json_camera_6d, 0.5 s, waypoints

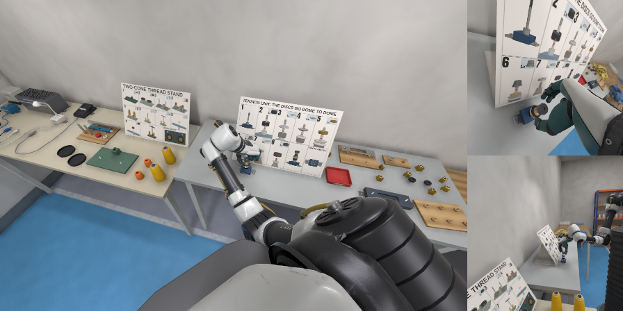R 59 15 767, 0 64 77, 89 -36 29, 43, tips 15 18 124, 24 76 126, 6 76 125, -10 40 66, -21 39 60. Base. Head -32 50. Camera 688, 0 -64 -77
{"arm": {"position": [0.059, 0.015, 0.767], "rotation": [-0.464, -0.684, 0.563, 0.886, -0.358, 0.294], "gripper": 0.043, "thumb": [0.015, 0.018, 0.124], "index": [0.024, 0.076, 0.126], "middle": [0.006, 0.076, 0.125], "ring": [-0.010, 0.040, 0.066], "little": [-0.021, 0.039, 0.060]}, "base": [0.000, 0.000, 0.000], "head": [-0.560, 0.873]}

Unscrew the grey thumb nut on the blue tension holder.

{"arm": {"position": [0.056, 0.016, 0.767], "rotation": [-0.361, -0.719, 0.594, 0.933, -0.278, 0.229], "gripper": 0.043, "thumb": [0.015, 0.018, 0.124], "index": [0.024, 0.076, 0.126], "middle": [0.006, 0.076, 0.125], "ring": [-0.010, 0.040, 0.066], "little": [-0.021, 0.039, 0.060]}, "base": [0.000, 0.000, 0.000], "head": [-0.559, 0.873]}
